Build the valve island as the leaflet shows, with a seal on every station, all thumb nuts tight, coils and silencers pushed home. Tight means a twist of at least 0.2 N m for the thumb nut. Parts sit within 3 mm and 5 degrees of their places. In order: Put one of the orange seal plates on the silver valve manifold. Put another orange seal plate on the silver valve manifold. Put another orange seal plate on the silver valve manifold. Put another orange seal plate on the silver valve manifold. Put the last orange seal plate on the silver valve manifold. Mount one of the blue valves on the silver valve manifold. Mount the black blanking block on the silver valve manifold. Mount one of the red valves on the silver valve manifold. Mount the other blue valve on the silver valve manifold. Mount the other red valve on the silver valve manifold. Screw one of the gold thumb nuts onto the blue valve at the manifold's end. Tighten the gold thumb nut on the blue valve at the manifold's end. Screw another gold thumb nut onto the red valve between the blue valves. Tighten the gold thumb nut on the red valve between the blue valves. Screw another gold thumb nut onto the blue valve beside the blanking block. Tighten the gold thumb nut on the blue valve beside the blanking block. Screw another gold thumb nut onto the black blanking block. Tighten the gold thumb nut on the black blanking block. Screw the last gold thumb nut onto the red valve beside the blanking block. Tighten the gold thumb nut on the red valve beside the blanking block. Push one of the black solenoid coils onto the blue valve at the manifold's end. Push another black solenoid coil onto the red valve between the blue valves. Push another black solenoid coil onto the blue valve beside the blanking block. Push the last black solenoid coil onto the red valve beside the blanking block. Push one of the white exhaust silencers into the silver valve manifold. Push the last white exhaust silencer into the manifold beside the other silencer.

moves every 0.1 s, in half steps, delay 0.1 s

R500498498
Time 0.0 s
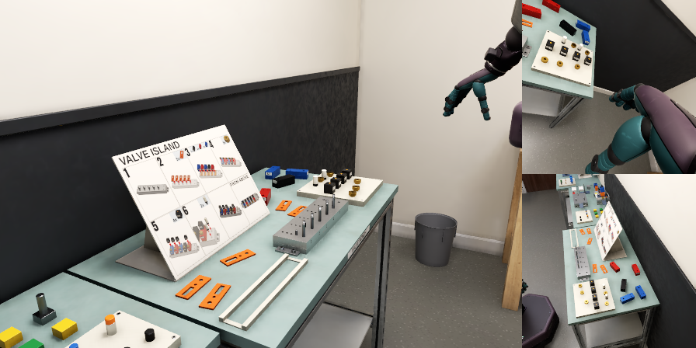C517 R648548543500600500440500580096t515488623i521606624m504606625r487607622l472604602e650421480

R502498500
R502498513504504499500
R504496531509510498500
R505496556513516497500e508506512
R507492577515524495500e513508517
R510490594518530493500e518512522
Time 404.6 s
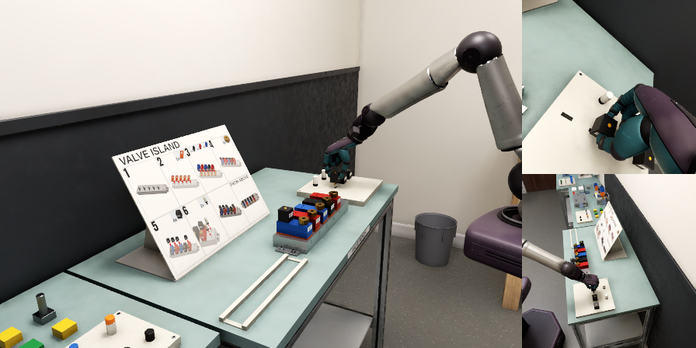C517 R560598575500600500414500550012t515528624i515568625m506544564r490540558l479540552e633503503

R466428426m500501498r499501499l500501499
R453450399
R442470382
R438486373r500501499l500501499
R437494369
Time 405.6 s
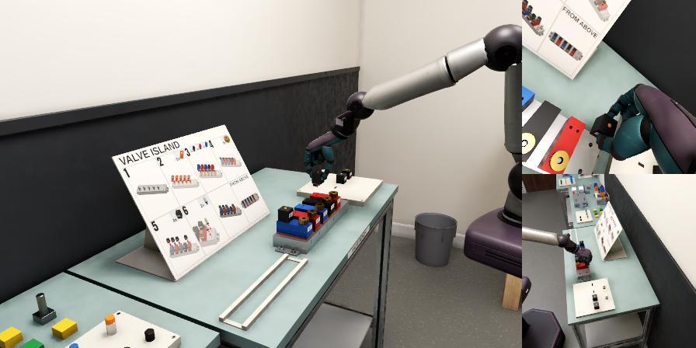C517 R538588533500600500414500550013t515528624i515568625m506545563r490542556l478542551e634502480

R438498365
R437498367
R437496367
R442498376
R451498390
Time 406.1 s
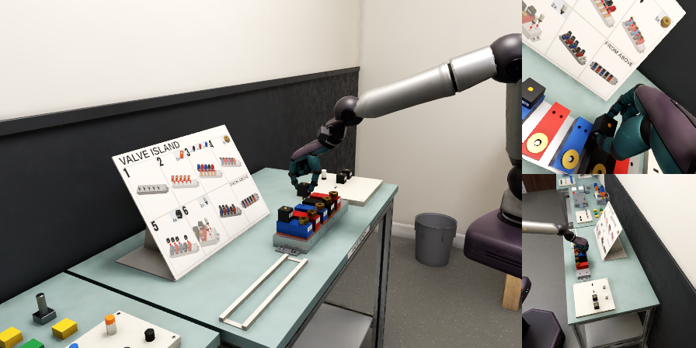C517 R525588506500600500414500550013t515528624i515568625m506545563r490542556l478542551e629507466

R462498417
R478498447
R489500473
R496504489t500516495r500501500
R501508496
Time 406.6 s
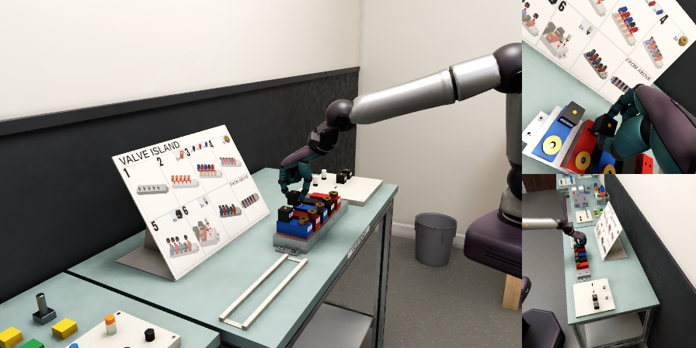C517 R519588493500600500414500550013t515528624i515568625m506545563r490542556l478542551e626511458

R502510498
hold
hold
R502500500
hold
hold
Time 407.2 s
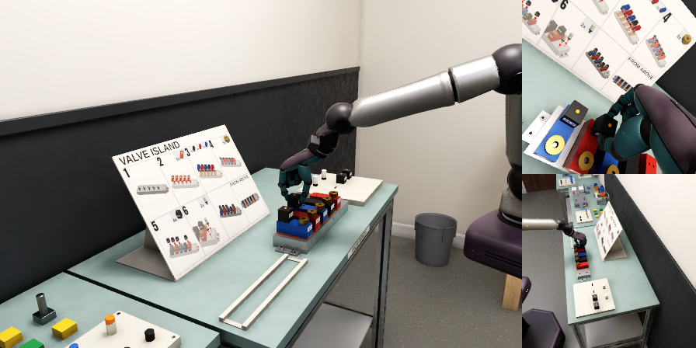C517 R518590493500600500414500550013t514529624i515568625m506545563r490543556l478542551e625512458

R502500500
R502502500500502500500
R502504498
R502506498502504500500
R502506498
R502508500
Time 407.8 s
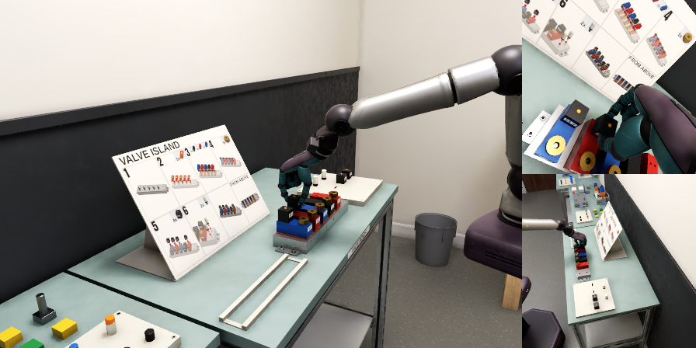C517 R518591492500600501414500551013t514529624i515568625m506545563r490543556l478542551e625512457

R502510502
R502512500
R502510500t502516496
hold
hold
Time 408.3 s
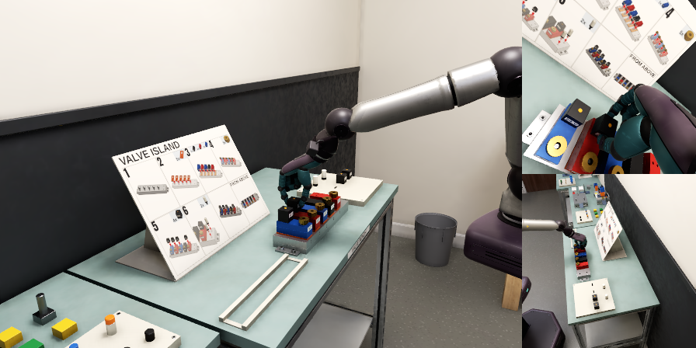C517 R518593492499600501415499552013t514528624i515568625m506545563r490543556l478542551e624513456

hold
R504506501
R504508501
R504514501
R504518499
R504522499
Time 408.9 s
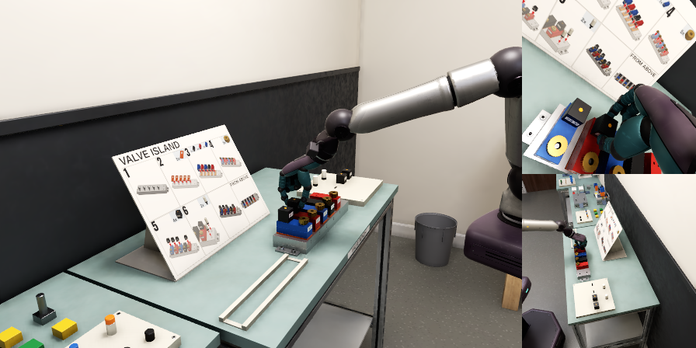C517 R518593493499600501415499552013t514528624i515568625m506545563r490543556l478542551e624513456

R504526499
R504526499
R504526499
hold
hold
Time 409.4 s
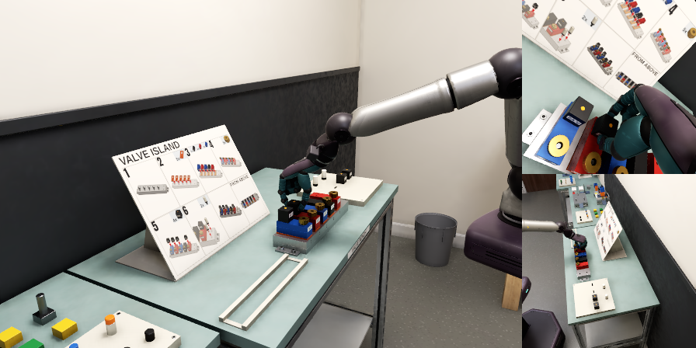C517 R518595492499600501415498552013t514528624i515567625m506545563r490543556l478542551e624514456

R504512499
R504506501
R504500501
R502498500t503512497i502488497
R502496500t501504499i501496499
Rt500499500i500501500
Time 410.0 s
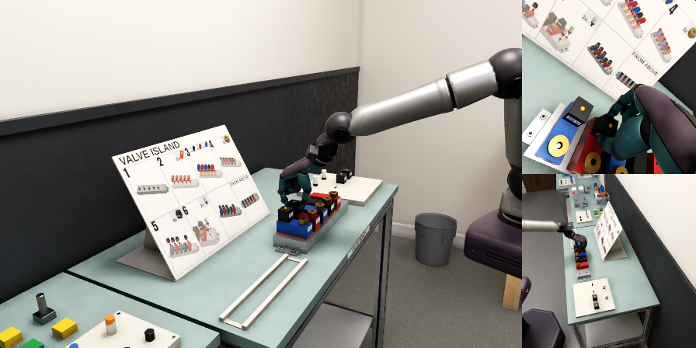C517 R518595493500600501415499552013t514528624i515567625m506545563r490543556l478542551e624514456

Rt500497500i500503500
Rt500496500i500505500
hold
Rt500495500i500502500m500499502r500499502l500499501
Rm500499506l500498504
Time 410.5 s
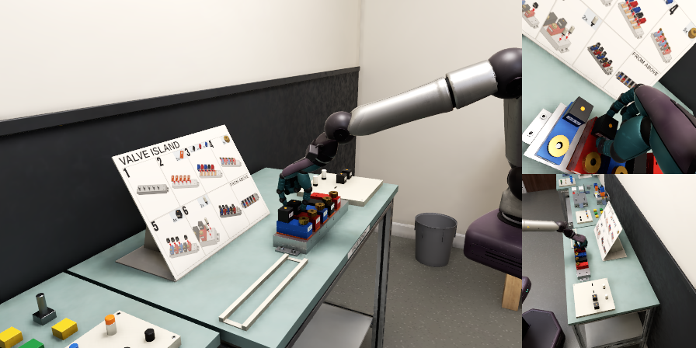C517 R518595492500600501415499552020t514523624i515573625m506545563r490543556l478542551e624514456

Rm500500507r500498506l501497504
Rt501499500i500500501m500500506r500499504l501498505
Ri500501501m500500506l500500503
R504492501r500500502l500500503
R504484501m500500503r500500502l500500503
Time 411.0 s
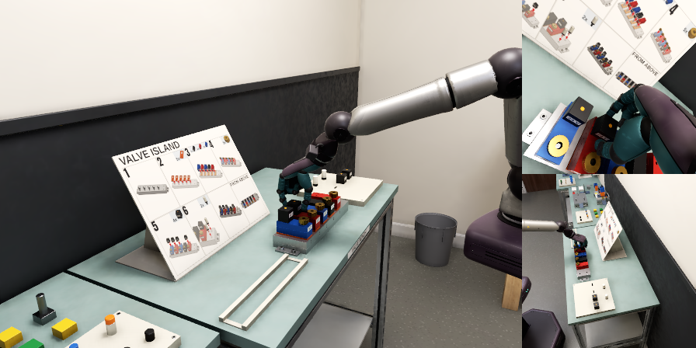C517 R518595493500600501415499552023t515520624i515574626m506544572r490541562l478539557e624514456

R502470500r500500502l501500502
R502462498r500500502l501500502
R502466500r500500502e507496495
R504476503
R511490517r500500501
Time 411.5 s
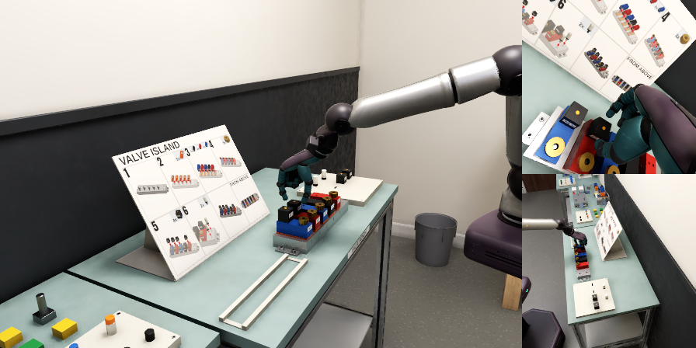C517 R518589493500600501414499552023t515520624i515574626m506544574r490541565l479539560e625512456

R520496533t500498500i500501500
R536498564
R549498592
R559498614
R565498623
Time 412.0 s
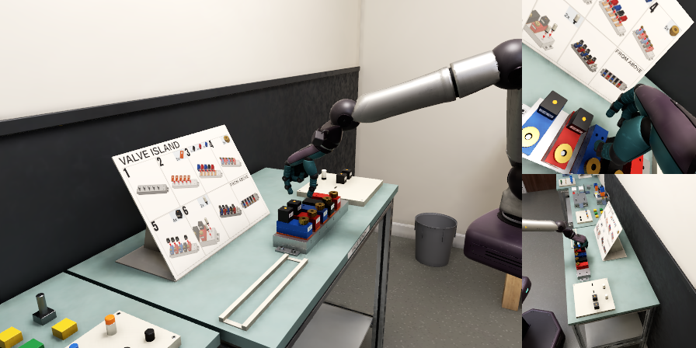C517 R523589503500600501415499552026t515519624i515575626m506544574r490541566l479539560e627509460

R568498628
R569498630500498500500
R571498633
R571498633
R571498633e517486567
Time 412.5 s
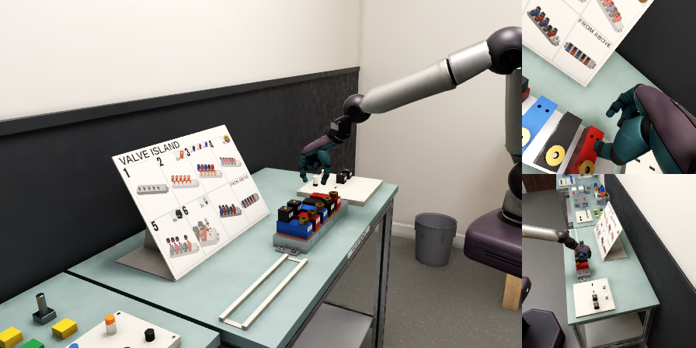C517 R536589528500600501414500551026t515519624i515575626m506544574r490541566l479539560e632503475

R569498630e514490564
R569498630e510494563
R569498630e509496567
R571500633498500500500e505500566
R571502633e501504567
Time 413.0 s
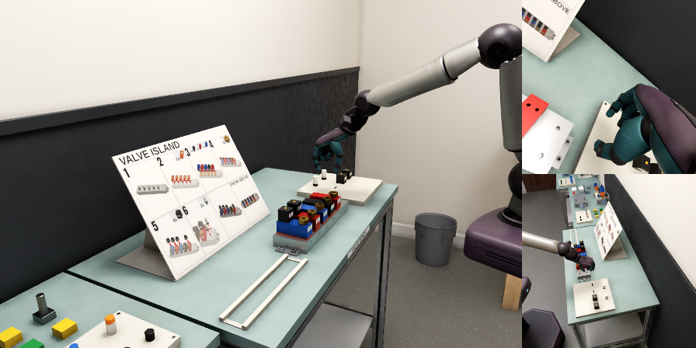C517 R551589557500600501414500551026t515519624i515575626m506544574r490541566l479539560e635501491

R571510633e494510570
R570524628500498502500e489514575
R564542619
R556552605
R544548576
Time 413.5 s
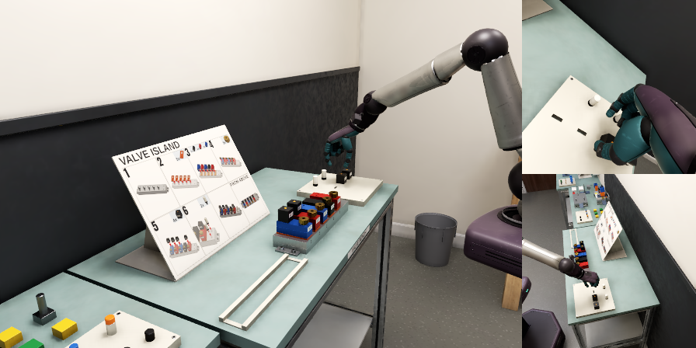C517 R564594582500600500414500550026t515519624i515575626m506544574r490541566l479539560e633503505

R529534549
R516518524
hold
hold
hold
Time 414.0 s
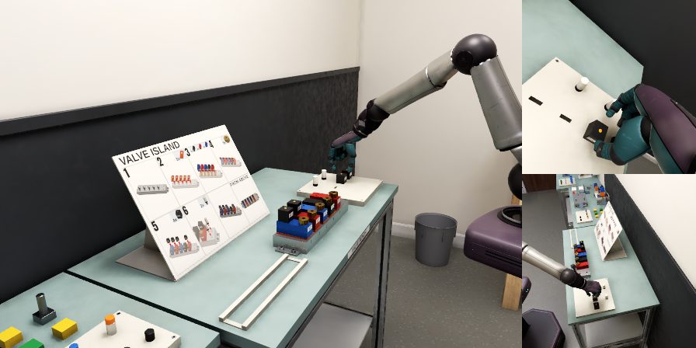C517 R567599588500600500413500550026t515519624i515575626m506544574r490541566l479539560e633505510

hold
R504502501
R504506501
R504516501
R504524499
R504532499
R502534498t500505500i500494500
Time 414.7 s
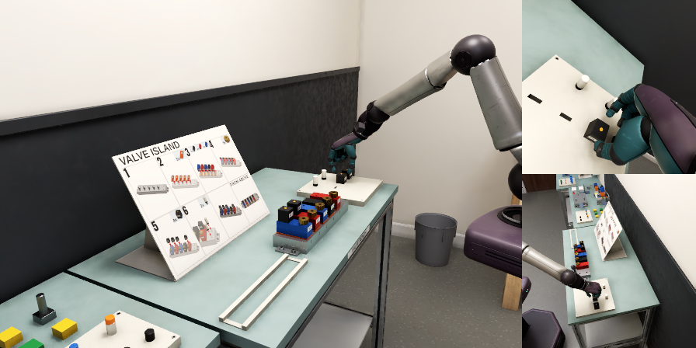C517 R567602588500600500414500550026t515519624i515575626m506544574r490541566l479539560e632506512

R502528500500500500500
R502518500t500505500i500494500
Rt500504500i500494500
Rt500504500i500494500
R502500498t500504500i500496500
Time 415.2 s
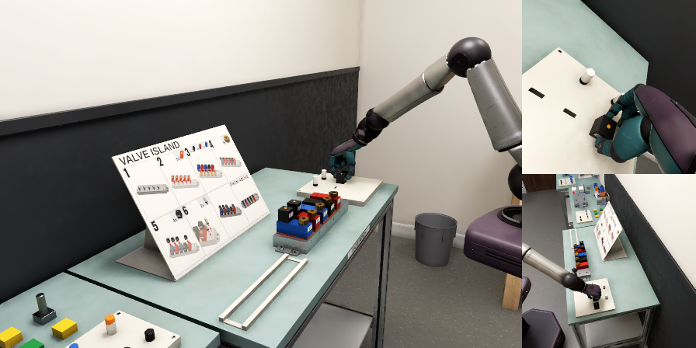C517 R567606588500600500414500550016t515524624i515568626m507544574r490541566l479539560e631507514

Rt500503499i500495498
Rt500509498i501489497m500500498r500500498l500500498
Rt501515496i502483495m500500497r500500497l500500497
Rt502517496i503482495m500500497l501500497
Rt502518495m500500497r500500497l501500497
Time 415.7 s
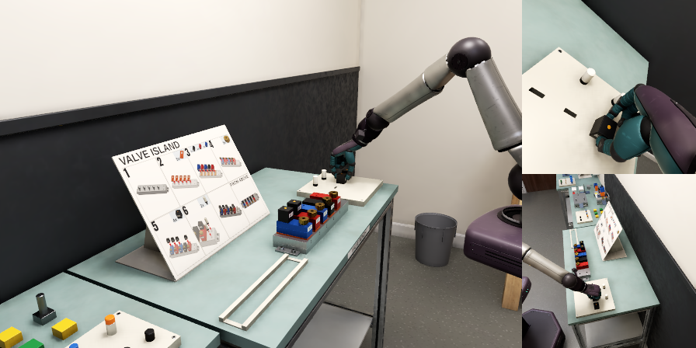C517 R567606588500600500414500550014t515525624i515565625m507544572r490541563l479539558e631507514

Rm500500497r500500497
Rm500500497l500500498
R502496498i502482494m500500497r500500497l500500498
R502492498
R502478498m500500497r500501497l500501498
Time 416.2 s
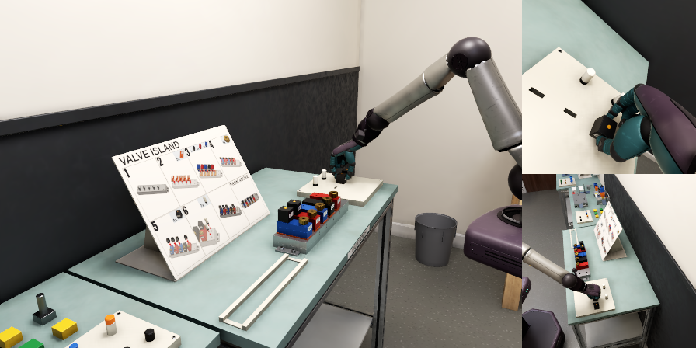C517 R567606588500600500414500550014t515526624i515565626m507544567r490540559l479539554e631507514

R502456500
R499434494m500500497l500501498
R494416480m500501498r499501499
R481416455
R464430425
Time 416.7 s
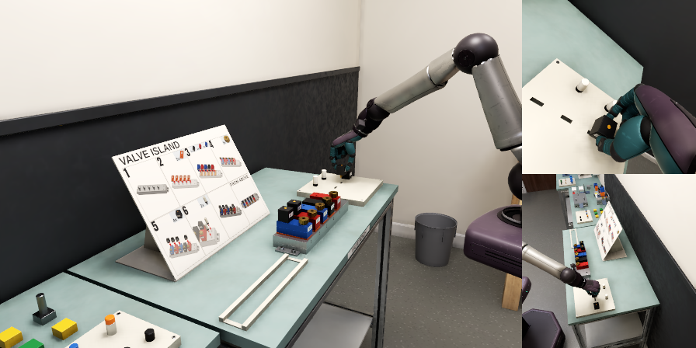C517 R567596587500600500414500550014t515526624i515565626m507544563r490542557l479540552e633505510

R451452398m500500499r500501499l500501499
R443472380e506486428
R438486373
R437494369
R437496369
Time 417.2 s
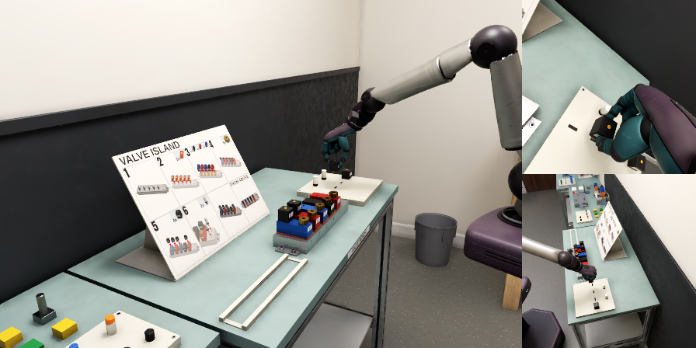C517 R556589566500600500414500550014t515526624i515565626m507545562r490543556l478541551e636501497

R437498367
R435496366
R435498366
R435498366
R435498366e478516428
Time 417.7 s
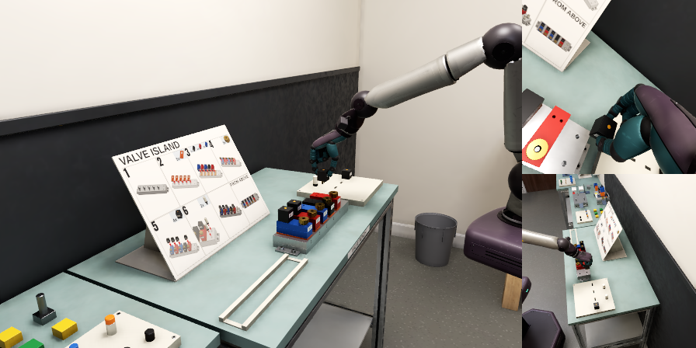C517 R543588540500600500414500550014t515526624i515565626m507545562r490543556l478541551e635501484

R435498366
R435496366
R440498375
R445498387
R457498412
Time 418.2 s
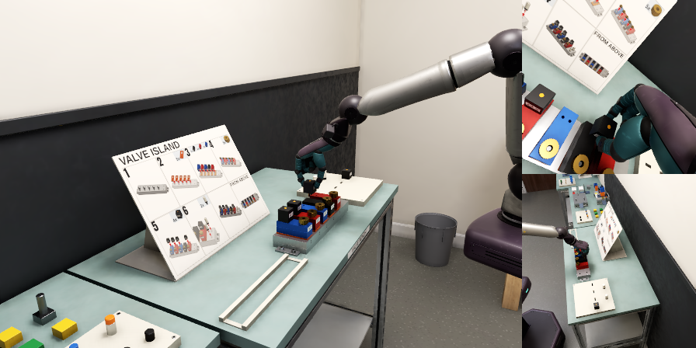C517 R528589512500600500414500550014t515526624i515565626m507545562r490543556l478541551e630505468

R474498440
R486500467
R495504485
R499508494
R502510498
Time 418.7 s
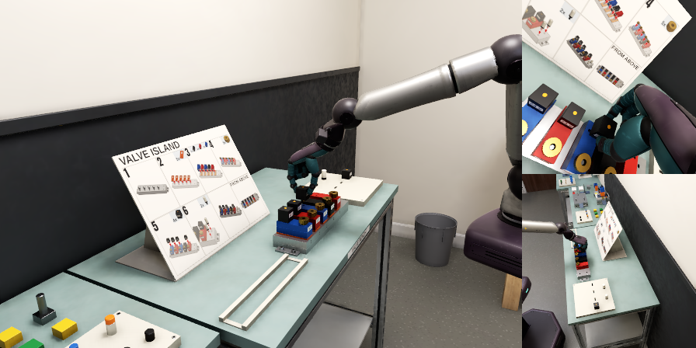C517 R524589504500600500414500550014t515526624i515565626m507545562r490543556l478541551e629507464

hold
hold
R502500500t500517495
hold
hold
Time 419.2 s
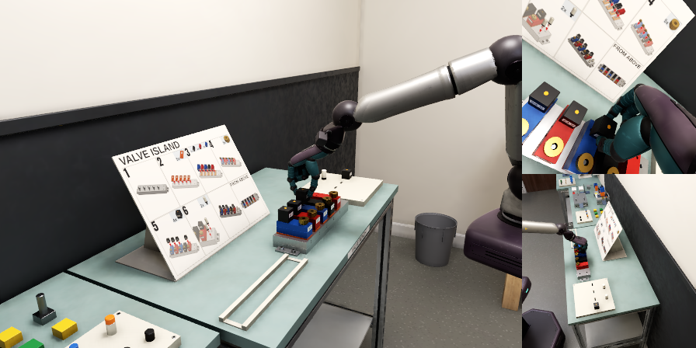C517 R524590504500600500414500550014t515526624i515565626m507545562r490543556l478541551e628507464

hold
R502500500
R500502500502502500500
R500504500
hold
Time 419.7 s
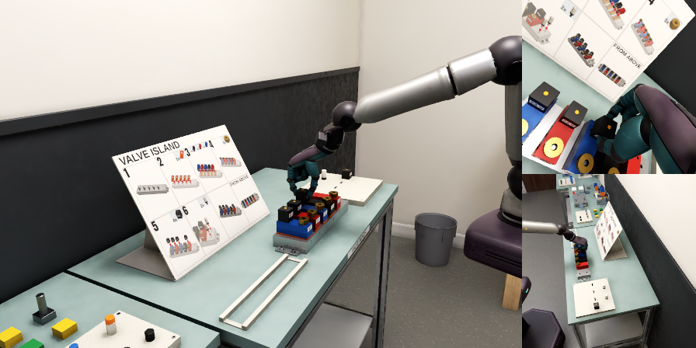C517 R524591504500600500414500551014t514526624i515565626m507545562r490543556l478541551e628508464

hold
R504502501
R504506501t502517496
R502510498
R502512498
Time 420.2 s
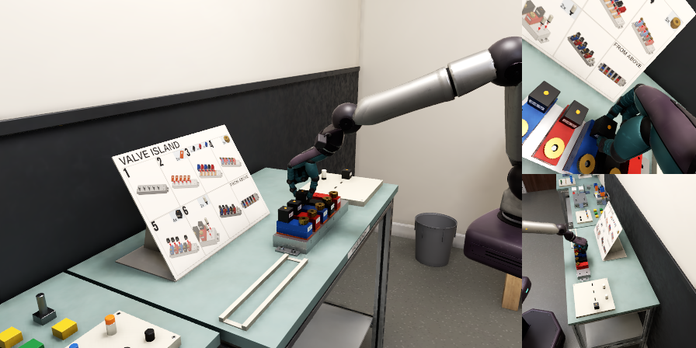C517 R524592504500600501414499551014t514525624i515565625m507545562r490543556l478541551e627508463

R502510498
hold
hold
hold
R502506500
R504508501
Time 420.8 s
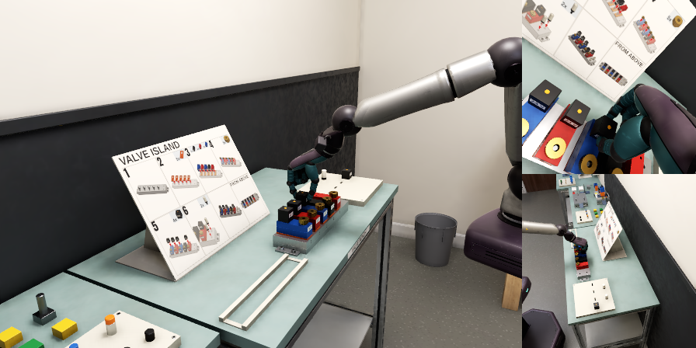C517 R524593504500600501414499551014t514525624i515565625m507545562r490543556l478541551e627509463

R504512501
R504518499
R504522499
R504526499
R504526499
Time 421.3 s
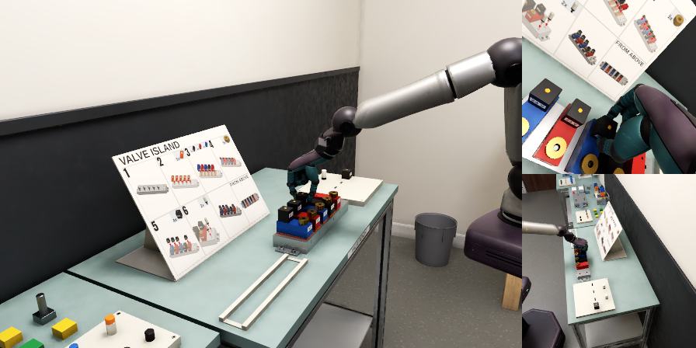C517 R524594504499600501414499551014t514525624i515564625m507545562r490543556l478541551e626509463

R504526499
hold
hold
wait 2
R504512499
R504506499t503518495i503484495
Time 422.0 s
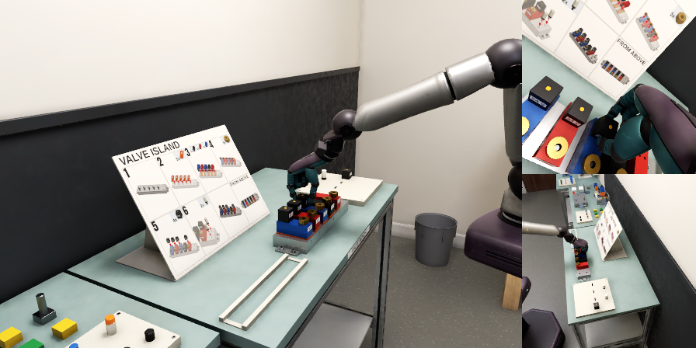C517 R524595504499600501414499551014t514525624i515564625m507545562r490543556l478541551e626509463

R504500499
R504498501t502513497i502488497
R502496500t500504499i500496499
Rt500499500i500501500
Rt500497500i500503500
Rt500495500i500505500
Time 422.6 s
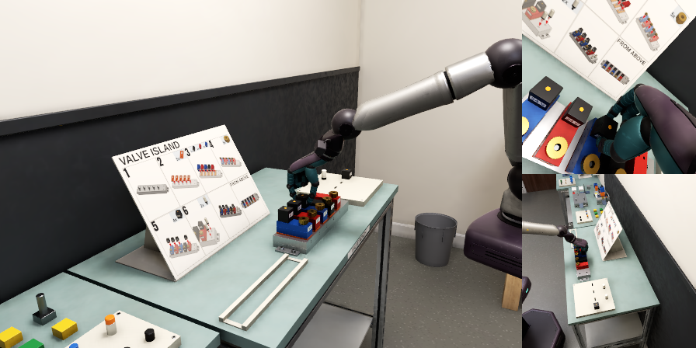C517 R524595504500600501414499551017t514524624i515566625m507545562r490543556l478541551e626509463

Rt500494500i500508500m500499505r500500503l500500503
Rt501497500i500506500m500499506r500499504l500499503
Rm500500506r500498507l501498506
Rt501501500m499500506r500499504l500499504
Rt500501500m499500506r500501504l500500503
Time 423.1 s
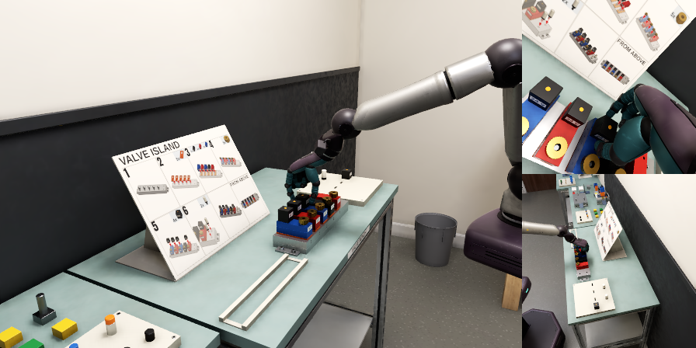C517 R524595504500600501414499551025t515519624i515574625m507544568r490541560l478540554e626509463

Rr500500502l500500502
R504492499m500500502r500500502
R504484499m500500501
R502470498r500499501l501500501
R502462500r500499501
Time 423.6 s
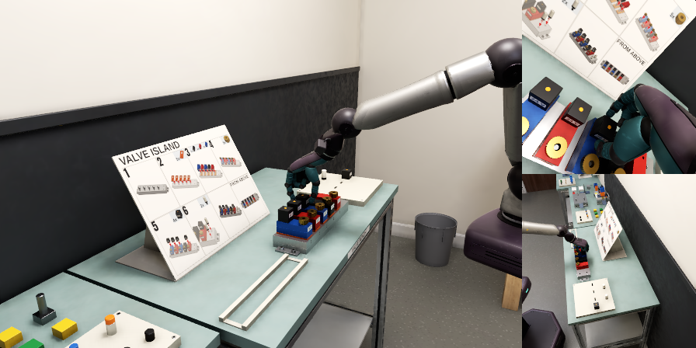C517 R524594504500600501414499551024t515520624i515574625m506543574r490541564l478540558e626509463

R502466500
R505478505r500500501l500499501
R511488517
R520496535t500499500i500501500
R536498564e511486529
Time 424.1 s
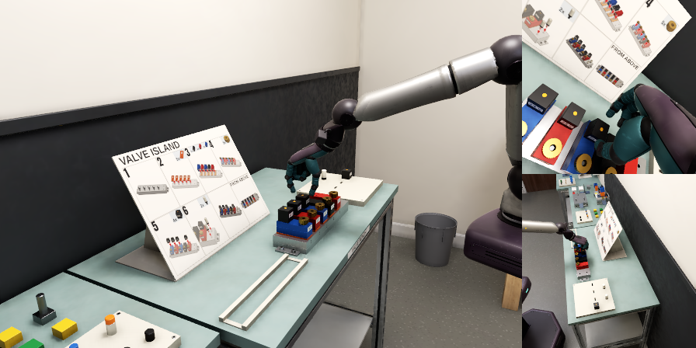C517 R524589505500600501414499551024t515520624i515574625m506543574r490540566l479539560e628507464

R551498592e516482542
R562498615t500499500
R568498626
R569498630
R571498631
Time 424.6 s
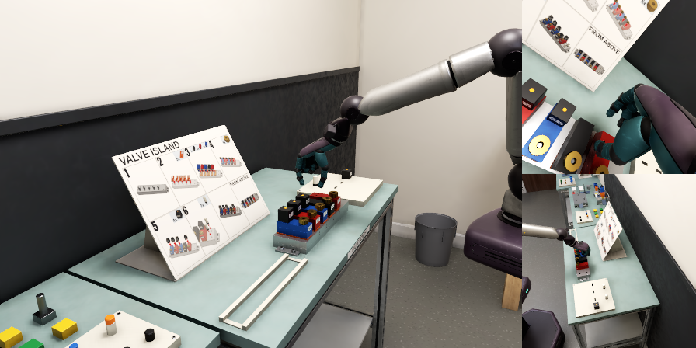C517 R535589525500600501414500551026t515519624i515575625m506543574r490540566l479539560e633503476

R571498633
R573498633
R573498633500500500500
R573498631
R571498631e502502562
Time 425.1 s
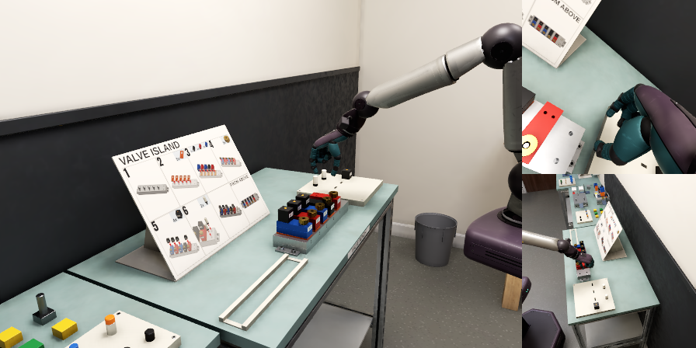C517 R547589548500600501414500551026t515518624i515575625m506543574r490540566l479539560e636500487

R571498631e498504561
R571498633500498500500e493508564
R573502633e492512568
R573512633
R571524631
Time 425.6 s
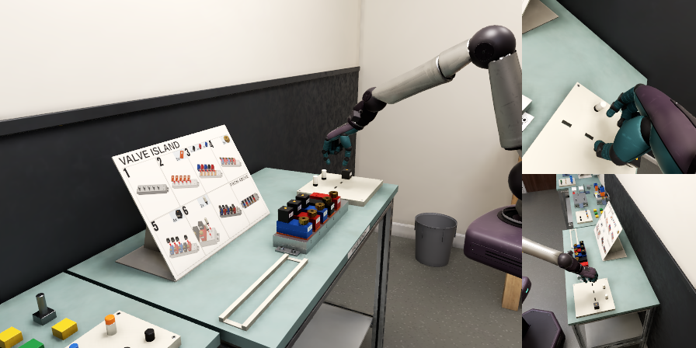C517 R561589574500600500414500550026t515518624i515575625m506543574r490540566l479539560e636501500

R566540619
R558550606
R544548576
R529534549500500502500
R516520524
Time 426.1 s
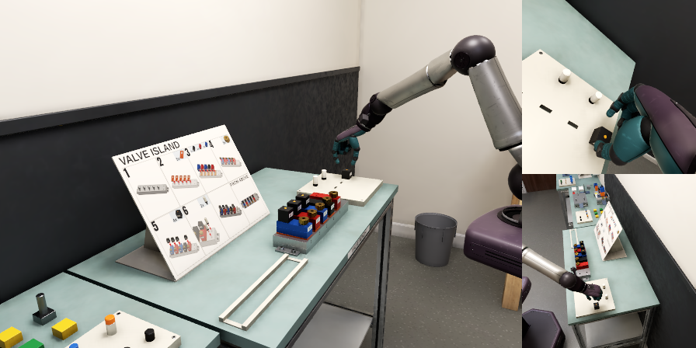C517 R573596597501600500413500550026t515518624i515575625m506543574r490540566l479539560e634506515

R508508510
hold
hold
hold
R502500500
R502504500
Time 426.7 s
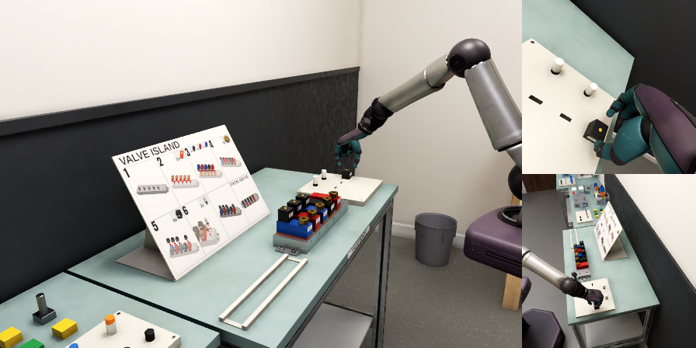C517 R575599600500600500413500550026t515518624i515575625m506543574r490540566l479539560e634508518

R502514500
R502524500
R502532498
R502534498t500505500i500495500
R502528498
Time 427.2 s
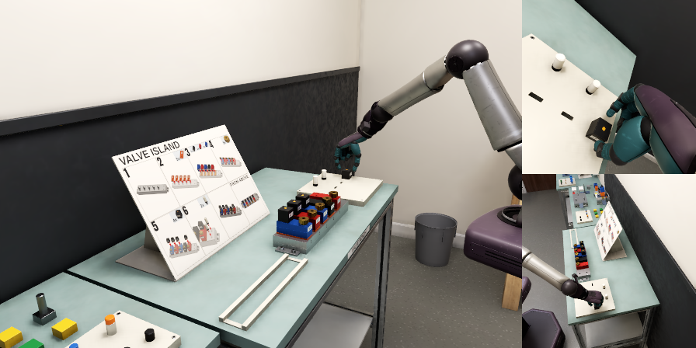C517 R574603601500600500413500550026t515519624i515575625m506543574r490540566l479539560e633508520

R502520498i500495500
Rt500504500i500495500
Ri500495500
Rt500503500i500495500
Rt500504500i500499500
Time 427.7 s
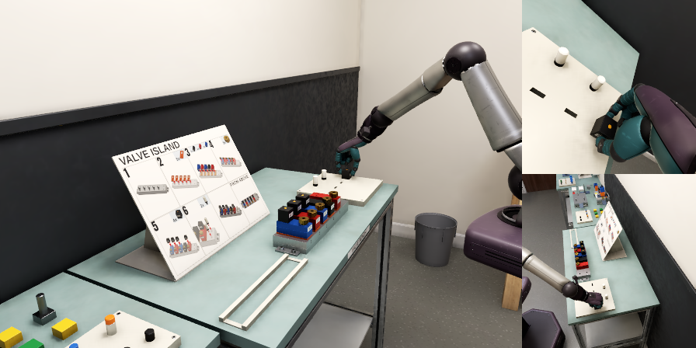C517 R574606600500600500413500550015t515525624i515568626m506543574r490540566l479539560e633509521

Rt500503500i500496499
Rt501509498i501490497m500500498r500500498l500501498
Rt501514496i502483495m500500497r500500497l501500497
Rt501516495i502483495m500500497l501501497
R502498500t501517495i502483495m500500497r500500497l501501497
Rm500500497r500500497
R502496500m500500497l500500498
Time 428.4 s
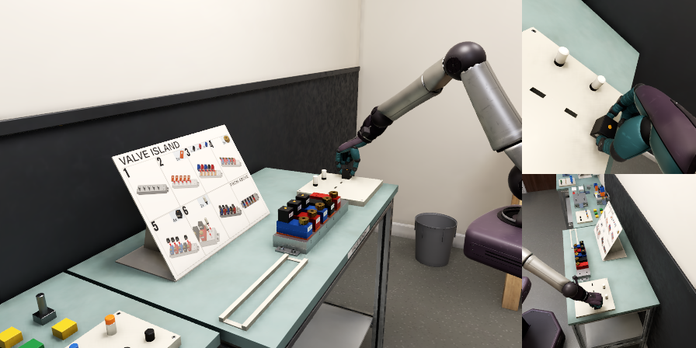C517 R575607600500600500413500550013t515526624i515566625m506544571r490540563l479540556e633509521

R502490500m500500497r500500497l500500498
R502476498
R502456498m500500497r500501497l500501498
R500436492e502486468
R492420480m500500497r500501498l500501498
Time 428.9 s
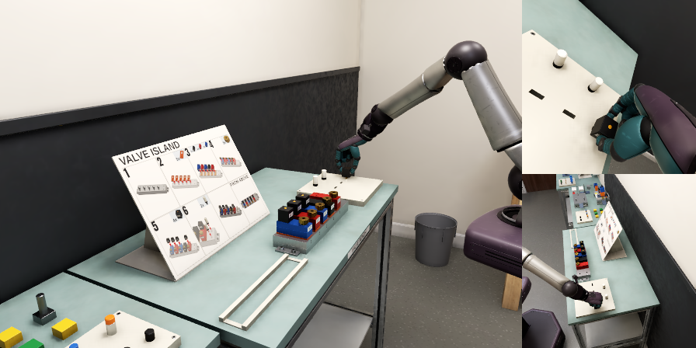C517 R575604601500600500413500550013t515526624i515566625m506544567r490541559l479540553e633509520

R481418455
R466428426
R453450401m500501499r499501499l500501499
R444470383
R440486374
